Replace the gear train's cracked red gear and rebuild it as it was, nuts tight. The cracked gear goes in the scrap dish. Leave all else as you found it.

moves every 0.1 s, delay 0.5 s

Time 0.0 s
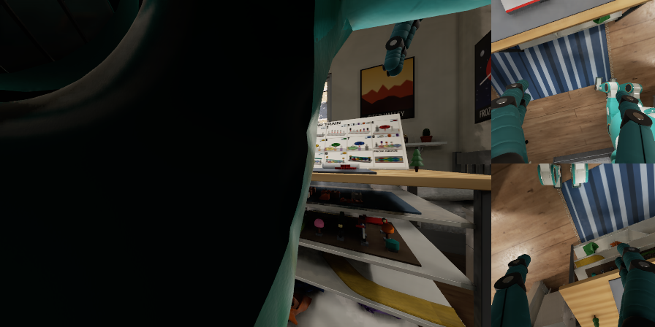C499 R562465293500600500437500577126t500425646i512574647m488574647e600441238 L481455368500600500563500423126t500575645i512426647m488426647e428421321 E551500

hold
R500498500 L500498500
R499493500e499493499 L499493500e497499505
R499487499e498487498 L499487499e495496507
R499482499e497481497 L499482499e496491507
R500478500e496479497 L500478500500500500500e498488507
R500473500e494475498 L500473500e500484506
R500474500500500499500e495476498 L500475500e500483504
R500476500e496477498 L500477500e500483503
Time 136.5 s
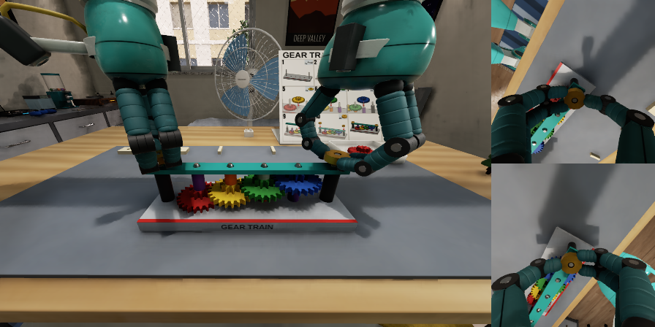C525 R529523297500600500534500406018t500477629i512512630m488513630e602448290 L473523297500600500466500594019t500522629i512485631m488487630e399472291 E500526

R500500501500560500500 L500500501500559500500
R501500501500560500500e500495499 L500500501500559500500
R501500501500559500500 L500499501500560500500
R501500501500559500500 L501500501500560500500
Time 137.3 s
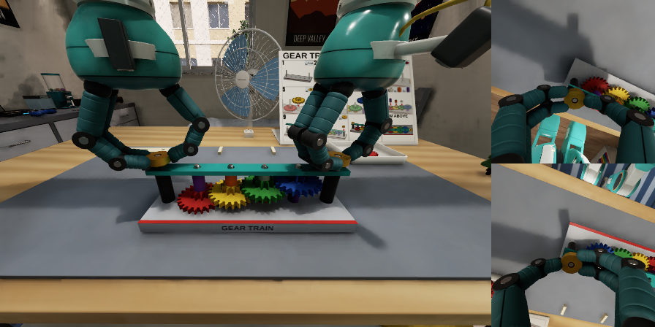C525 R529524298500600500401501485018t500478630i512513631m488513631e600445290 L473524297500600500599500515019t500522630i512485631m488487631e399471290 E500526

R502500500500559500500 L502500501500560500500
R502500500500559500500e502495498 L502500500500559500500
R502500500500560500500 L502500500500559500500
R501500499500560500500 L502500500500560500500
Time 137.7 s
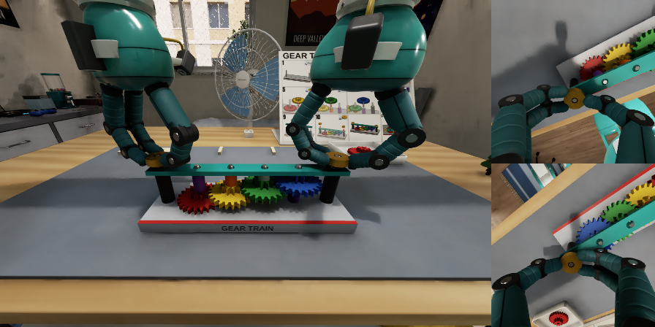C525 R529524298500600500426500568018t500478630i512513631m488513631e600444290 L473523298500600500574500433019t500522629i512485631m488487631e399471291 E500526

R501500499500560501500e500496499 L502500499499560500500
R501500498500559500500 L502500499500559500500e500497501
R500500498500559500500 L501500499500559500500
R500499498500559500500m500493496 L501500499500560500500
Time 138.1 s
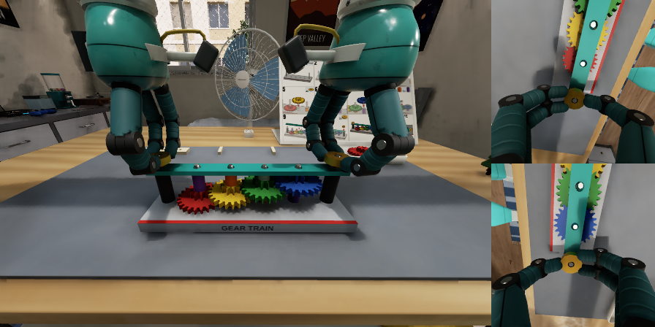C525 R529524298500600500505500600018t500478630i512513631m488513631e600443289 L473524298500600500495500400019t500522629i512485631m488487631e399471291 E500526

R500499498500544500500t500504498i500496498m500496498 L501500499500545500500t500496498i500504498m500503499
R500498499500520500500t500499500i500500501m500500501 L501499499500520500500t500501500i500500501m500499500
R500498499500490500500t500498500i500502500m500502500e500498500 L500499500500489501500t500502500i500498500m500498500
R500498500500461500500t500497500i500503500m500503500 L500498501500461501500t500502500i500497500m500497500
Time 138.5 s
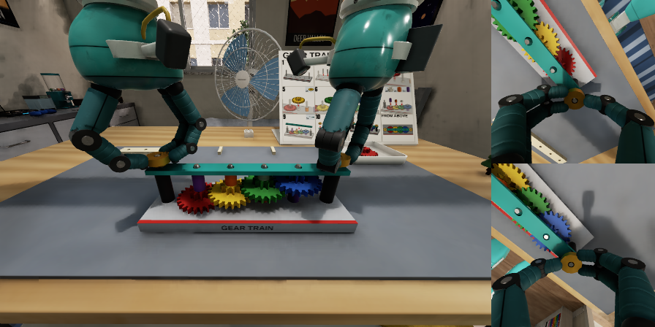C525 R530524298500600500581500559018t500478630i512513631m488513631e600441289 L474523298500600500419500441019t500522629i512486631m488487631e399470291 E500526

R499498501500445500500t500497499i500504499m500504499e501501501 L499498500500446500500t500503499i500496499m500496499
R499499500500441500500t500493499i500511499m500511499 L499500500500441500500t500507501i500490500m500489500
R499499500500441500500t500495500i500513498m500511499 L499500500500440500500t500506500m500488500
R500500501500441500500t500499500i500510499e501502500 L500500500500441500500t500501500i500493500e499498500
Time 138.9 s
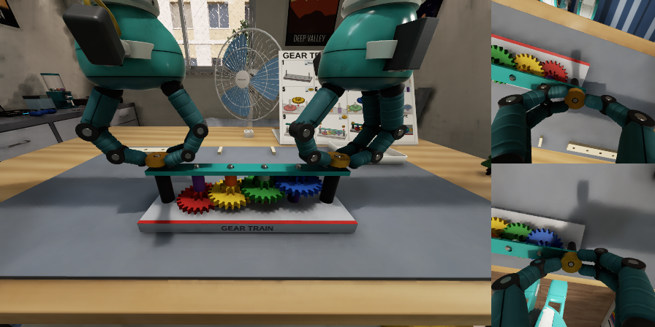C525 R530524298500600500595500531021t500476630i512514632m488514632e600441288 L474523298500600500405500469022t500524630i512485632m488486631e400471291 E500526

R499501501500440500500t500502500i500504500m500504500 L499500500500441500500m500496499
R499501500500440500500m500501500 L499500500500440500500m500499500
R499501500500441500500i500499500e500502501 L499500499500440500500
R499501500500441500500 L500500500500441500500t500499500
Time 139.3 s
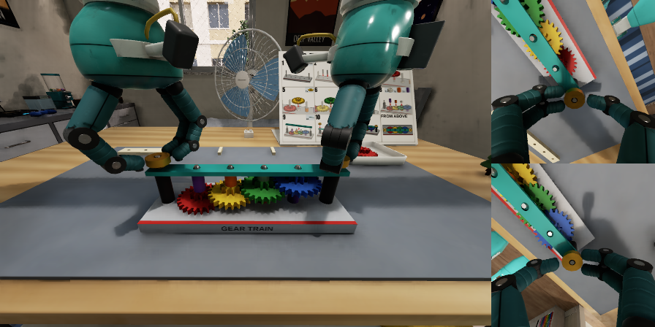C525 R529523298500600500540500592036t500470630i512523631m488523631e600442289 L474523298500600500460500408036t500530630i512477631m488477631e399471291 E500526

R499500500500440500500i500499500 L499500500500441500500
R499500500500440500500 L499500499500440501500e499498500
R500500500500441500500 L499500498500440501500
R500499499500441500500e501502500 L500500499500441500500
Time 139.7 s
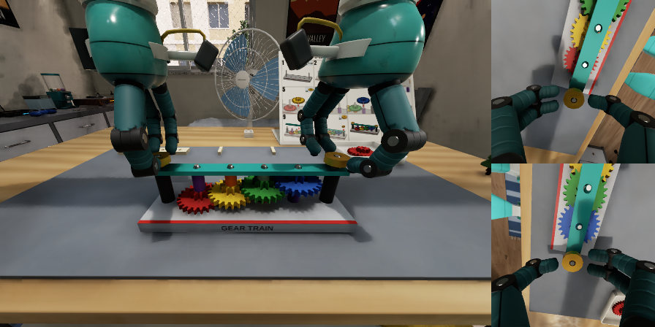C525 R529523298500600500455500589038t500472629i512528631m488526631e600443289 L473523298500600500546500411038t500528629i512474631m488473631e399471291 E500526

R500499499500441500500 L501500500500441500500
R501500499500441500500e502501499 L501500500500441500500
R502501499500440500500 L501500499500441500500
R501500499500440500500 L501500499500440500500
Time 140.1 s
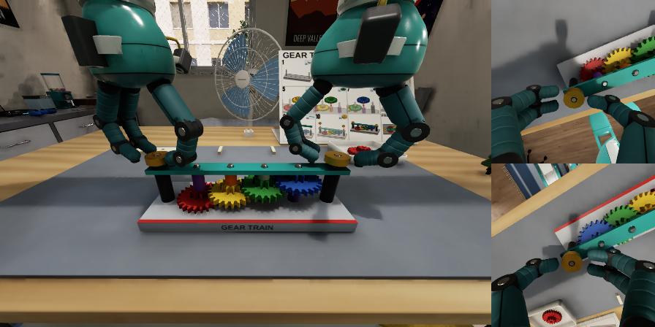C525 R529523298500600500402500521037t500472630i512527631m488526631e600445290 L473523298500600500598500479037t500528629i512474631m488473631e399470291 E500526

R500501499500441500500e499503501 L501501499500440500500
R500499500500441500500 L501500500500441500500e501500502
R501499500500441500500 L500500500500441500500
R501499501500441500500 L500499500500440500500
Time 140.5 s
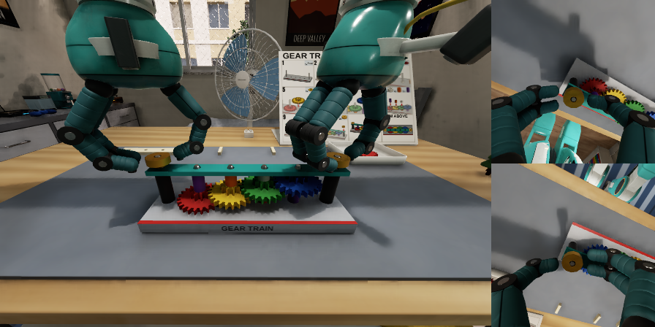C525 R529524297500600500422500437037t500472630i512527631m488526631e601447289 L473523297500600500578500562037t500528629i512474631m488473631e399471290 E500526

R501502500500441500500e501503500 L500501500499441500500
R500500501501440500500t500501500i500499500m500499500 L500500501500441500500t500499500i500501500m500501500
R500500501500440500500t500505500i500495500m500495500 L500500501500440500500t500495500i500505500m500505500
R500502500500441500500e500505501 L500502500499441500500
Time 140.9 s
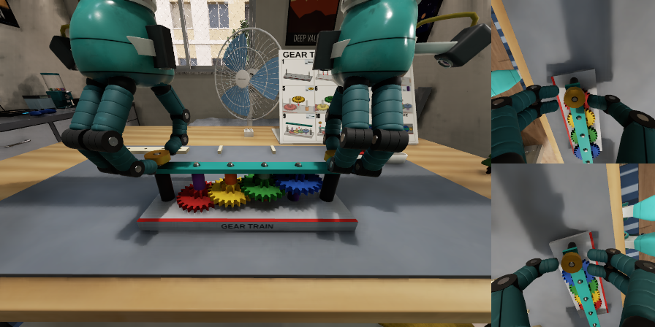C525 R529522297500600500499500400037t500472630i512527631m488526631e602447289 L473522297500600500501500600037t500528629i512474631m488473631e399471291 E500526

R500501500500456500500t500504500i500495500m500495500 L500501501500456500500i500505500m500505500
R500501500500479500500t500503500i500495500m500495500 L501501501500479500500t500497500i500505500m500505500
Rt500498500i500495500m500495500 Lt500503500i500505500m500505500
Ri500495500m500495500 Li500505500m500505500
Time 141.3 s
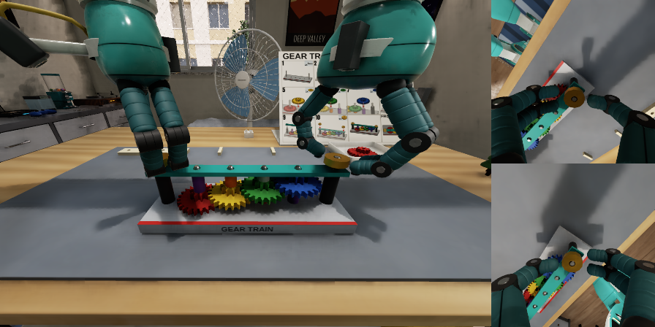C525 R530523298500600500577500436035t500473630i512526631m488525631e602449289 L474523297500600500423500564035t500527629i512475631m488474631e399472291 E500526

Ri500495500m500495500 Li500505500m500505500
Ri500495500m500495500 Li500505500m500505500
Rt500499500i500495500m500495500 Li500505500m500505500
Rt500502500i500499500m500499500 Li500501500m500505500
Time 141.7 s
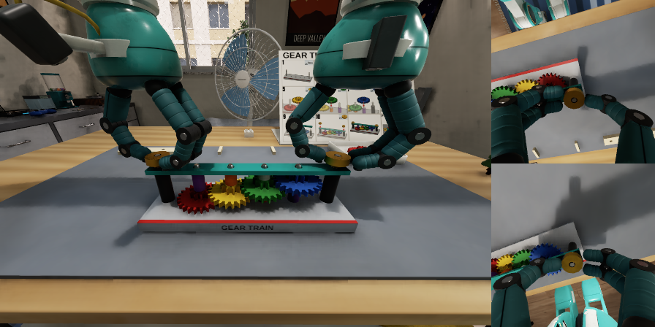C525 R529523298500600500596500471026t500477630i512519631m488519631e602449290 L474523298500600500404500528026t500524630i512481631m488480631e400473291 E500526

Rt500505499i500499499m500499499 Lt500497500i500501499m500501499
R499500500500508500500t500508497i500497497m500497497 L499500500500507500500t500493498i500503498m500502498
R499500500500530500500t500510495i500494496m500494496 L499499500500529500500t500491497i500505497m500504497e499495500
R499500500500549500500t500508497e498495500 L499499499500550500500i500506497
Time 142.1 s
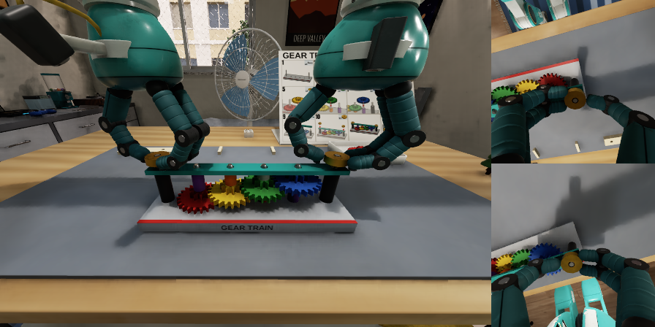C525 R530523298500600500596500471023t500474630i512514631m488515631e602449290 L474523298500600500404500529024t500527630i512486631m488486631e400473291 E500526

R499499499500557500500t500509497i500493497m500492497 L499499499500558500500t500494498
R499499499500559500500t500508497 L499499499500560500500i500507497m500505498
R499500499500560500500e498496500 L499499499500560500500t500493497i500508496m500506497
R499500500500560499500 L500499500500559500500t500492496
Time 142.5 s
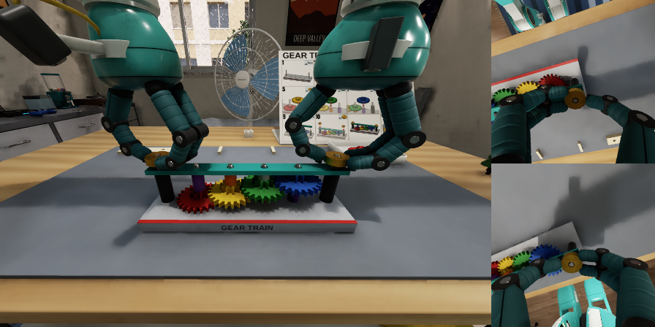C525 R529524297500600500583500445020t500478629i512514630m488515630e602449290 L474523298500600500416500555020t500523629i512486631m488487631e400472291 E500526

R498500500500560499500 L500499500500559500500
R499500500500560500500 L500499501500560500500
R499500500500559501500e499496500 L500499501500560499500e498496499
R499500501500559500500 L500498501500559499500
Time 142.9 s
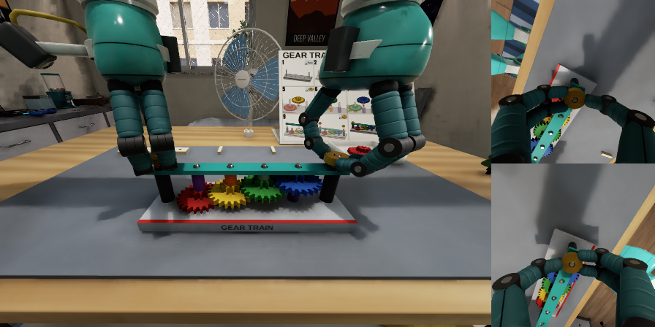C525 R529524297500600500521500402019t500478629i512513630m488515630e602448289 L473523297500600500479500598020t500523630i512486631m488487631e399472291 E500526

R499500501500560500500 L500498501500559500500
R500500501500560500500e499498500 L501499502500560500500
R500500501500559500500 L501499501500560499500
R500500501500559500500e498495500 L501499501500560499500
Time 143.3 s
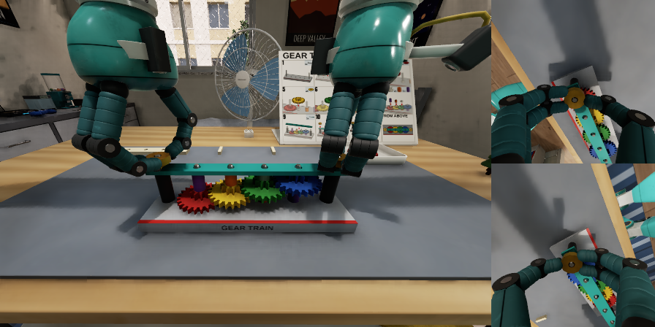C525 R529524297500600500430500429019t500478630i512513630m488515631e601447290 L473524297500600499570500571019t500523629i512485631m488487631e399471291 E500526

R501499501500560500500 L502499501500559500500
R501499501500560500500 L502498501500560500500e501496501
R501500501500559500500 L502498501500560499500
R501500500500559500500 L502499500500559499500
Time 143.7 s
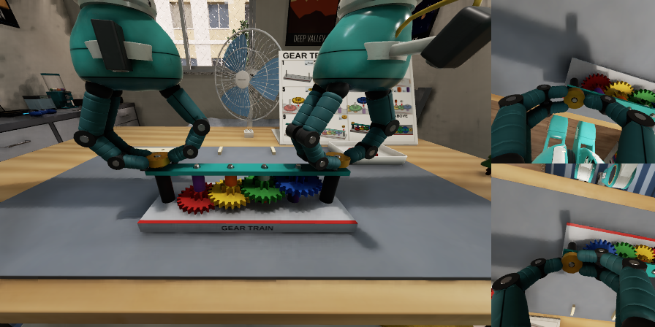C525 R529524298500600500400500499019t500478630i512513630m488515631e601446290 L473524297500600499600500501019t500522629i512485631m488487631e399471291 E500526

R501500500500560500500e501496499 L502499500500559500500
R502500500500560500500 L502499499500560500500
R502499500500560500500e502495498 L502499499500560500500
R502499500500559500500 L502499499500560500500
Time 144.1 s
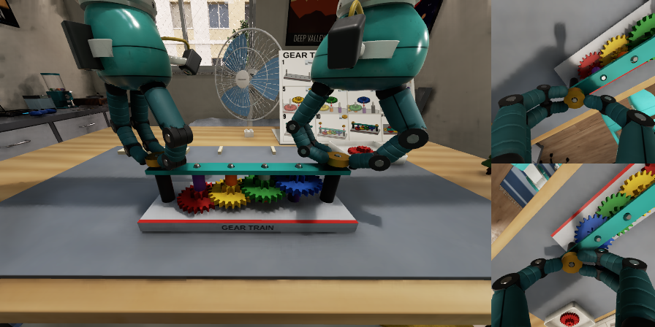C525 R529524298500600500435500576019t500478630i512513630m488515631e600444290 L473524298500600500564500423019t500522629i512485631m488487631e399471291 E500526

R502499500500559500500i500495498m500492496e501494499 L501499499499560500500
R502499500500560500500 L501499498499560500500e500496500
R502499499501560500500 L501499498500560500500
R501499499501552500500t500506498i500497499m500495498 L501498498500552500500t500495498i500506497m500504498
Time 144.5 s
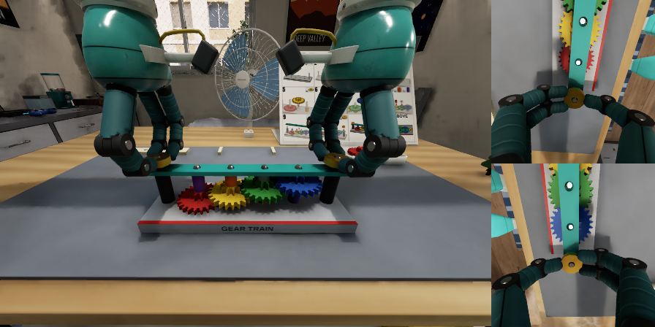C525 R529524298500600500519500598019t500478630i512513630m488515631e600443289 L473524298500600500482500402019t500522629i512485631m488487631e399471291 E500526

R501499499500530500500t500502499i500499499m500499499 L500498498500530500500t500499500i500502500m500501500
R501498499500503500500t500499500i500501500m500501500 L500498499500503500500t500501500i500499500m500499500
R500498500500472500500t500498500i500503500m500503500 L500498499500472500500t500502500i500498500m500498500
R500498500500450500500t500497499i500504499m500504499e502501500 L500498499500450500500t500503499i500497499m500497499
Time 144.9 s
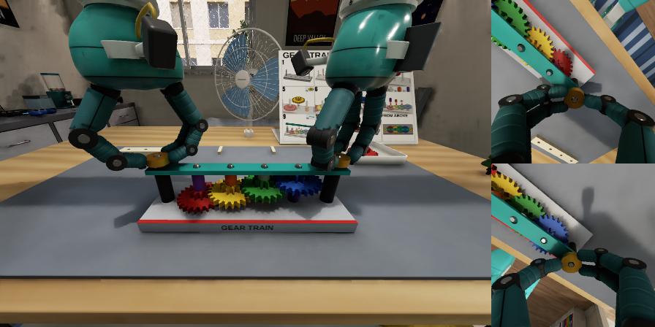C525 R530524298500600500588500548019t500477630i512513630m488514631e600441289 L473524298500600500412500452019t500522629i512485631m488487631e399470291 E500526

R500499500500442500500t500496499i500507499m500507500 L500499499500442500500t500505499i500493499m500494499
R499499500500440500500t500494500i500512499m500510500 L499500500500441500500t500506499i500490499m500488498e499498500
R499500500500440500500t500498500i500510500 L499500501500440500500t500502500m500490499
R499500500500441500500i500506501e499502501 L499500500500440500500m500494500
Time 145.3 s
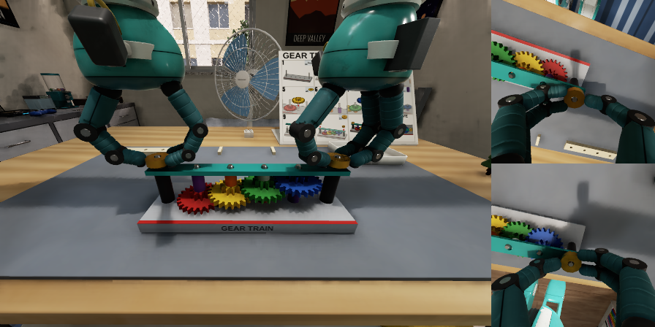C525 R530523298500600500592500540023t500475630i512515631m488516631e600441289 L474523298500600500409500460023t500524630i512484632m488484632e399470291 E500526

R499500501500441500500t500502500 L499500500500441500500
R498500500500440500500 L499500499500441500500t500499500
R499500500500440500500t500501500e499503501 L500500499500440500500
R500500499500441500500 L500500499500440500500
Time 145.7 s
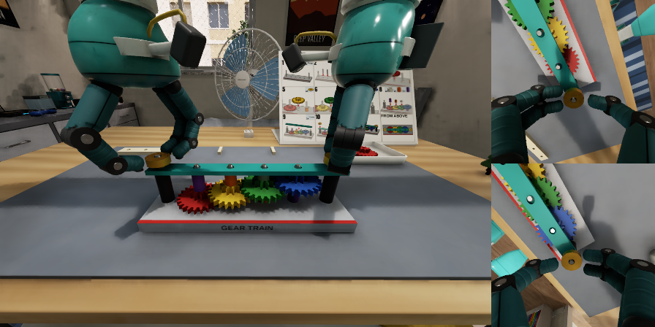C525 R530523298500600500528500596037t500470630i512525630m488524631e601443289 L473523298500600500472500404037t500529629i512475631m488475630e399470291 E500526

R500500499500441500500 L500500500500441500500
R500500499500440500500e500503501 L500500500500441500500e499498500
R499500500500440500500 L500500500500441500500
R500500499500441500500 L500499500500441500500
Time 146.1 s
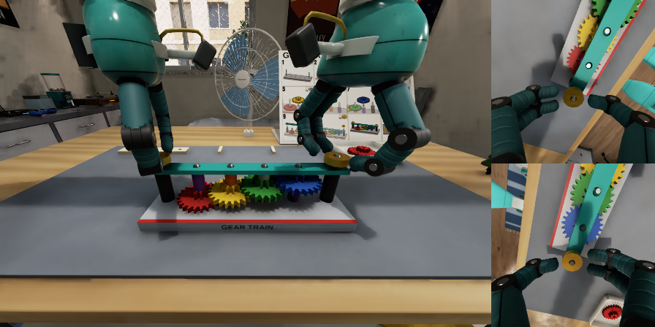C525 R529523298500600500443500582038t500472630i512527631m488527631e601444289 L473523298500600500557500418038t500528629i512473631m488473631e399470291 E500526

R500501499500441500500e501501500 L500500499500440500500
R501500500500441500500 L500500499500440500500
R500500500500441500500 L500500500500441500500
R500500499500440500500 L501500500500441500500
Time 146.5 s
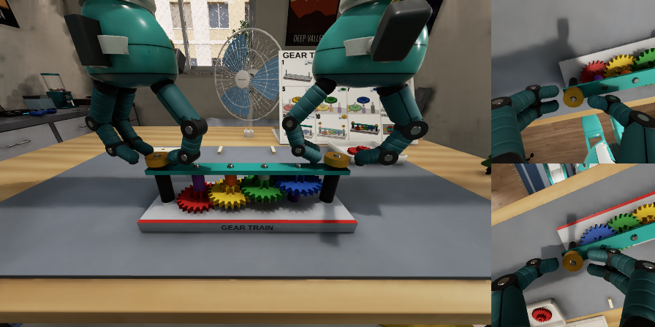C525 R529523298500600500400500497038t500472630i512527631m488527631e601445289 L473523298500600500600500503038t500528629i512473631m488473631e399470291 E500526

R500500500500440500500e500501500 L500500500500441501500e501498501
R501500500500441500500 L500500500500441501500
R501500501501441500500 L500500500500440500500
R501500501501440500500e500503500 L501500500500440500500
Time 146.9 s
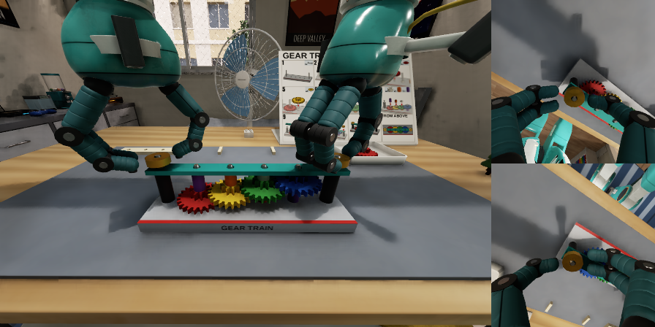C525 R529523297500600500431500428038t500472630i512527631m488527631e602447290 L473523297500600500569500572038t500528629i512473631m488473631e399471291 E500526

R500500500500440500500 L501500500500441500500
R500500500500441500500t500505500i500494500m500495500e500501500 L501500500500441500500t500495500i500505500m500505500
R500501501500441500500 L501501501500440500500
R500501501500448500500m500495500 L501501501500447500500i500505500m500505500
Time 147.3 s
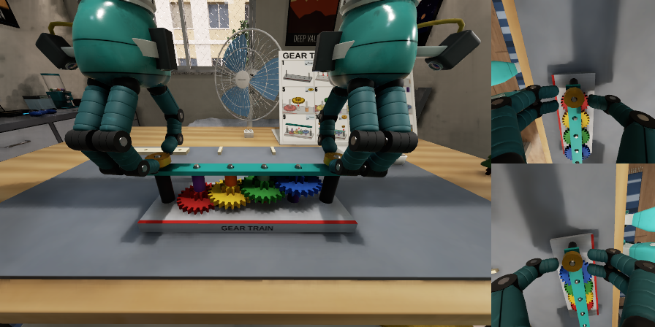C525 R529523298500600500512500401038t500472630i512527631m488527631e602448290 L473523297500600500488500599038t500528629i512473631m488473631e399471291 E500526

R500502500500470500500t500503500i500494500m500495500 L500501500500470500500t500497500i500505500m500505500
R500501499500490500500t500499500i500494500m500495500 Lt500503500i500505500m500505500
Rt500497500m500495500 L500500500500499500500t500503500i500505500m500505500
Ri500494500m500495500 Li500505500m500505500
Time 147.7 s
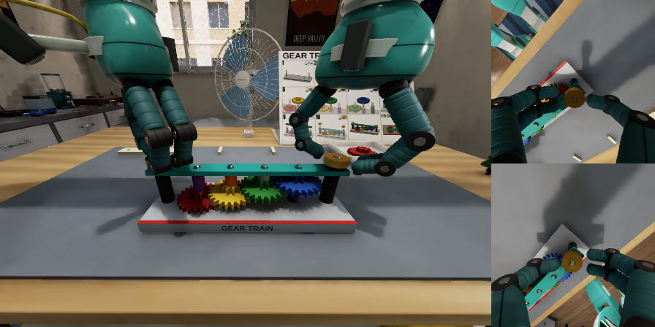C525 R529523298500600500584500446031t500475630i512523631m488524631e602449290 L474523297500600500415500553032t500525629i512476631m488476631e400472291 E500526

Ri500497500m500495500 Li500505500m500505500
Ri500500499m500495500 Li500505500m500505500
Rm500498500 Li500505500m500500499
Rt500506498i500497498m500498498 Lt500495499i500501499m500501499
